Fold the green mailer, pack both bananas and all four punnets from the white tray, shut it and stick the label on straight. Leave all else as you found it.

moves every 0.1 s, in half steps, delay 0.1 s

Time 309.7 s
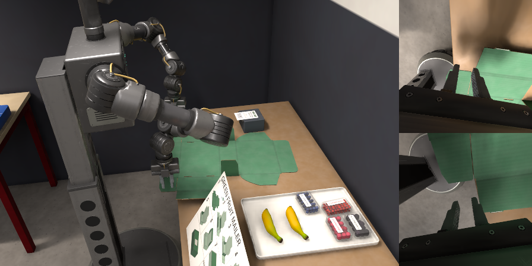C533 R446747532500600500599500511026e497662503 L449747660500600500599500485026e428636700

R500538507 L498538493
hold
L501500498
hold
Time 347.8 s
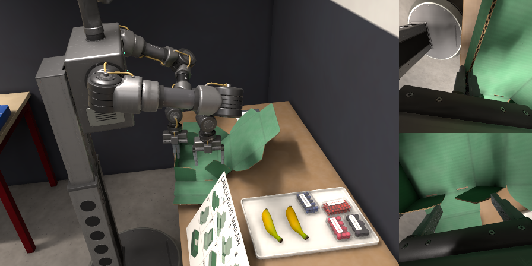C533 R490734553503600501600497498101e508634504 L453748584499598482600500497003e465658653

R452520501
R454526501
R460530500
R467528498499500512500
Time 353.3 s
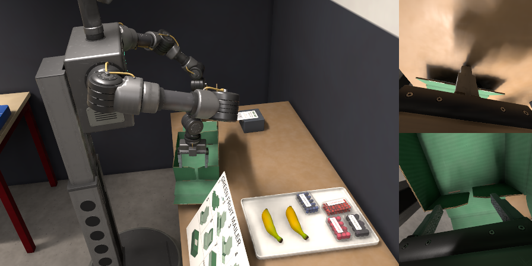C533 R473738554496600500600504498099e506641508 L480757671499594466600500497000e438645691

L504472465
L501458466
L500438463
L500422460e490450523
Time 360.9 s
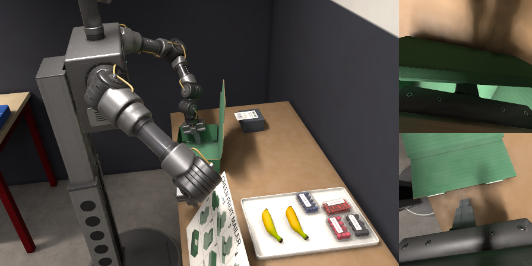C533 R474757515511593534599490497000e484658439 L479758625519598499598481497000e454652675

R504496535
R504488538
R504472535
R504456535
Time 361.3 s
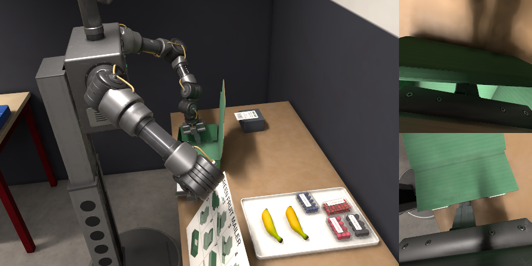C533 R475755522511593534599490497000e487658444 L479758625519598500598481497000e454652675

R503436540e539470534
R502424544
R503424550
R504434555
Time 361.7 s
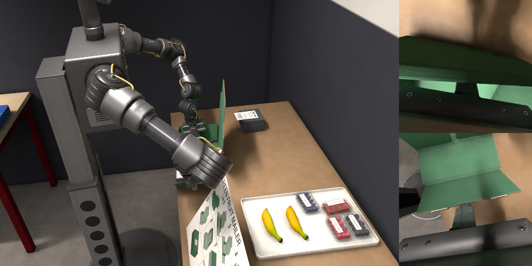C533 R475744528511593535599489497000e493654449 L479758625519598500598481497000e454652675

R505442564
R503448570
R504452578e545456616
R505460584e537454620
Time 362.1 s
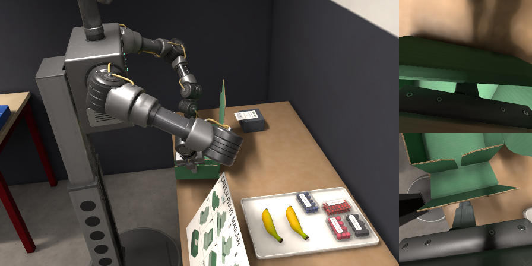C533 R475730543511593535599490497000e505644472 L479758625519598500598481497000e454652675

R506472585e523466612
R505482586
R505494584
R506502579
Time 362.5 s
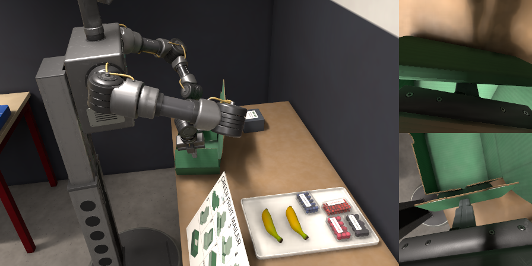C533 R476725560511593534599490497000e508640493 L479758625519598500598481497000e454652675

R503512572
R502520564497500500500
R502528547489500502500
R500532533478502503500
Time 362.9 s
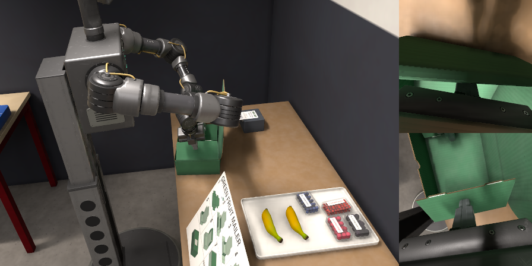C533 R476727574510594533599490497000e506642507 L479758625519598500598481497000e454652675

R501536526470502503500
R501538526468502503500
R501538528466502505500e460502597
R503540530469504504500e455504594
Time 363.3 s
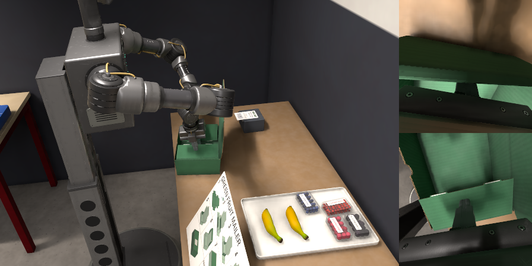C533 R476734579509598515600491498000e501642521 L479758625519598500598481497000e454652675

R503540520480502503500
R505542504
R504540491500500497500
R506538482499500492500
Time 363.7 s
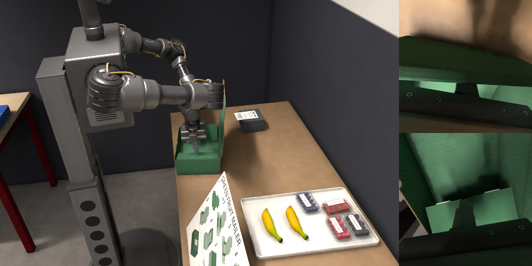C533 R477743582507600500600493497000e494646534 L479758625519598499598481497000e454652675

R505534476500500487500
R504532475501500486500
R503528470500500487500
R504528468500500490500
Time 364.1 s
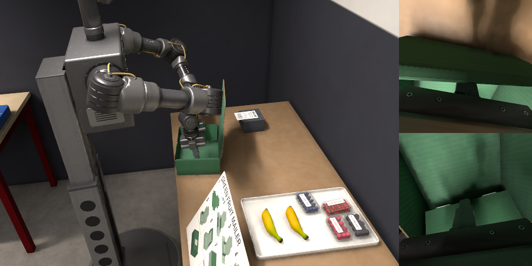C533 R477749578514599500599486497000e493649533 L479758625519598499598481497000e454652675

R504530481
R504534495e487536488
R504526498e487532490
hold
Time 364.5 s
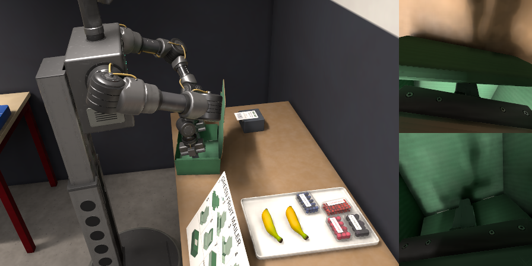C533 R478755575519598500598481497000e491656529 L479758625519598499598481497000e454652675

R502502497498500499500
hold
hold
hold
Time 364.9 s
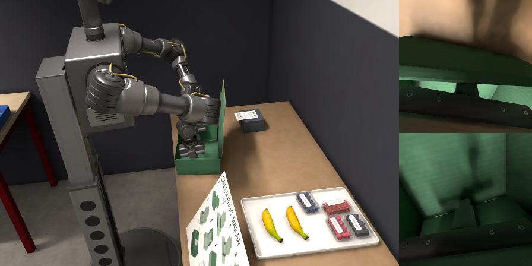C533 R478756575519598500598481497000e491656529 L479758625519598499598481497000e454652675

R502502494496502512500 L504500505503500512500
R501504488493502522500 L505490514507498520500
R502502477494500518500 L505486526507498518500e523476490
R501498466 L502488537e506476509
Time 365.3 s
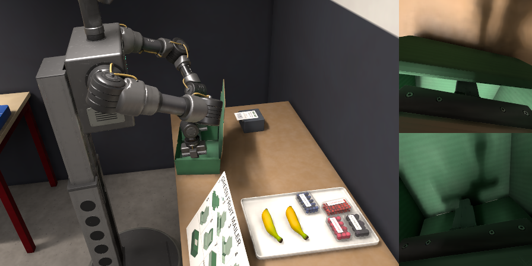C533 R478757573509600498600491497000e492656527 L480757626509600502600491497000e458650672

R498494463 L500492540
R496494465 L500494543
R500494470 L501494538
R504496468 L501496538
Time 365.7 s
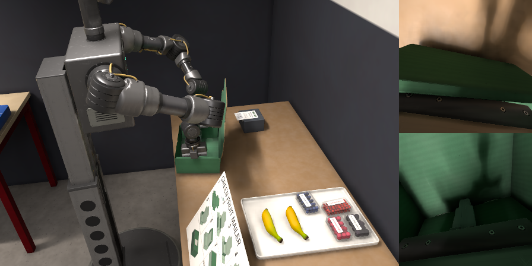C533 R477755571509600497599491495000e494656525 L480755628508600500600492497000e457647674

R504500468499496502500
hold
R502504474 L502498524
hold
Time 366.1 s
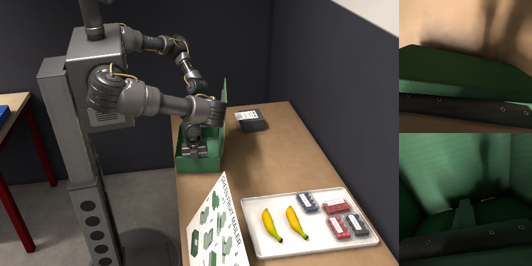C533 R477754570508600499600492496000e495655524 L480755630508600502600492497000e457647674

hold
R503512482 L501504516
R504518488 L501508508
R502512487 L500504510
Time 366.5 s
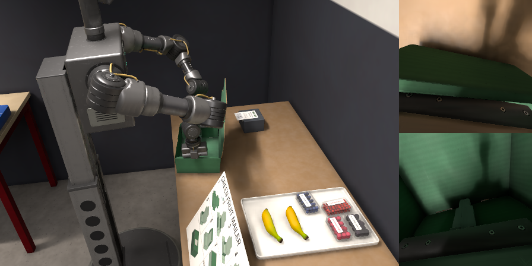C533 R477755570508600498600492497000e494656524 L480756630508600503600492498000e457648674

R502504481 L501498516
R501500478 L501496518
R502500477 L502494521
R502500474 L502490524
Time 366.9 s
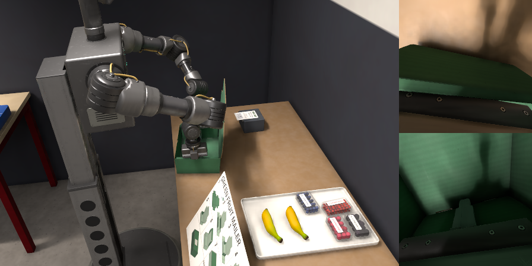C533 R477755570508600499600492497000e494656523 L480756630508600502600492497000e457648674

R503498472 L501490526
L501492526
hold
hold
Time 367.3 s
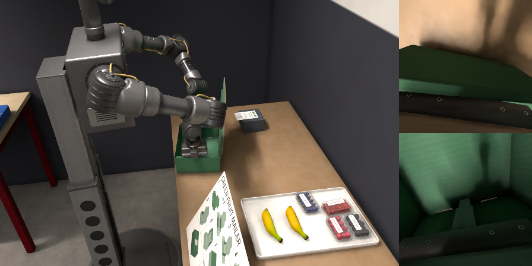C533 R477754570508600500600492497000e495655523 L480755630509600503600492497000e457647674

R502512481 L501504516
R502518487 L501508508
R501514486 L500506510
R502504481 L501498516
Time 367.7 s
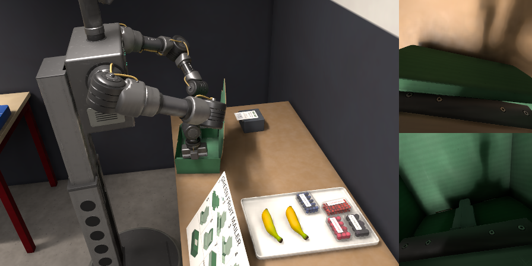C533 R477756570508600498600492497000e494656523 L480757630509600503600491497000e457648673

R501500478 L501494518
R504500475 L502492521
R502500474 L502490524
R503498472 L502490527
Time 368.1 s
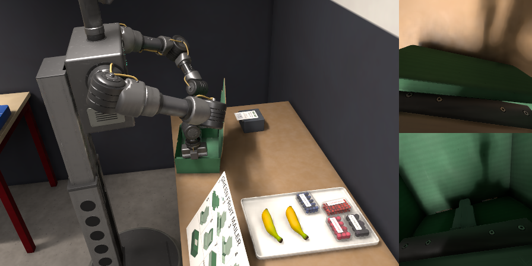C533 R477755570508600499600492497000e495655523 L480756630509600503600492497000e457648674

hold
L501494526
hold
L501496526
hold
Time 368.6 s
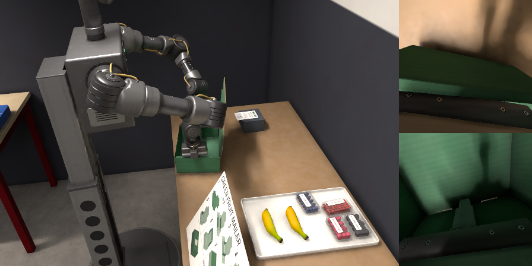C533 R477754570508600499600492497000e495655523 L480755630509600503600492497000e457647674

R502508471494500495500 L501496526499500494500
R502506471494500485500 L501496526499500484500
R500512473493500482500 L498502526499500482500
R502520474492500487500 L498510529
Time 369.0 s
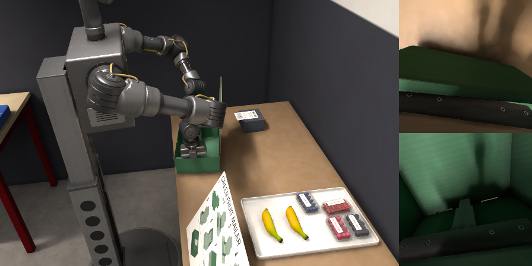C533 R477754570516599500599484496000e494656524 L480755630517599503599483497000e454649676

R502524474 L501516526499500494500
R502532474 L502518524
R502534474 L503518522
R500532473 L502516521
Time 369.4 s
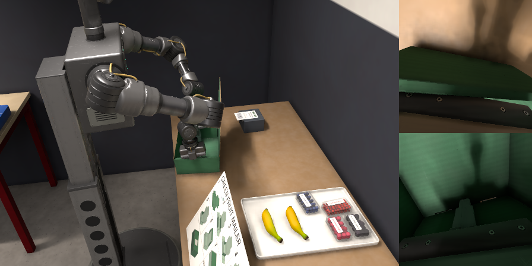C533 R477756570515599498599484497000e493656525 L480757630517598504599483497000e454650676

L500512523
R502524474
hold
hold
